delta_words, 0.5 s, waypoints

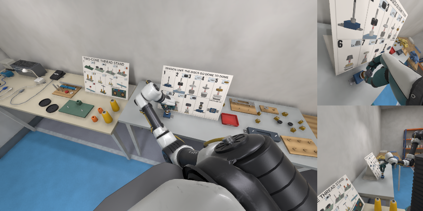R 55 599 479, 0 100 1, 93 0 36, 20, tips 15 31 125, 24 65 126, 6 66 126, -10 40 66, -21 39 60. Base. Head -32 50. Camera 688, 0 77 64, 100 0 0

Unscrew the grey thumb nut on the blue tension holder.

R right 0 close 17t502521492i498486496m500488495r500500495l501500495 B500500500
